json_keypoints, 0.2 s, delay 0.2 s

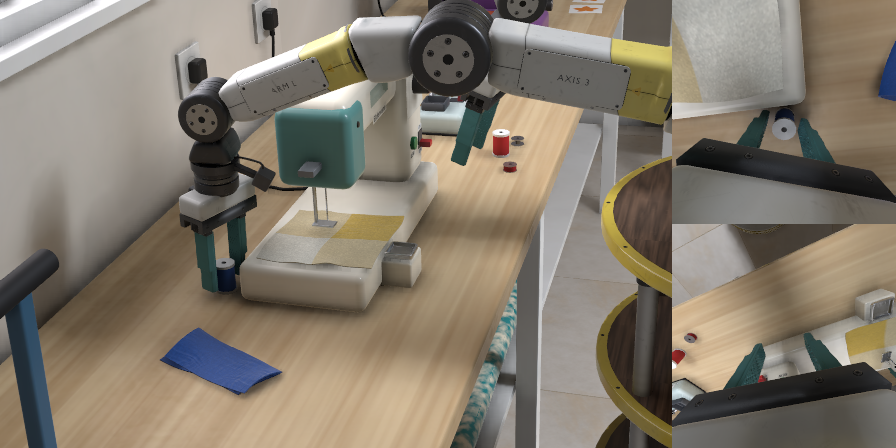R 511 -82 934, 30 -4 -95, 14 99 0, 64. L 816 208 825, 5 -3 -100, 36 93 -1, 48. Camera 146 1533 1586, 31 -85 -42, -95 -32 -6
{"right": {"points": [475.2, -77.1, 1048.8, 505.3, -123.9, 934.5, 517.1, -40.6, 934.5]}, "left": {"points": [810.6, 211.7, 944.7, 828.4, 240.3, 824.6, 804.0, 176.5, 825.2]}}

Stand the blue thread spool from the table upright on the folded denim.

{"right": {"points": [475.1, -76.8, 1048.9, 505.2, -123.7, 934.6, 517.0, -40.4, 934.6]}, "left": {"points": [810.2, 211.6, 945.0, 822.9, 226.3, 825.0, 809.3, 190.6, 825.3]}}
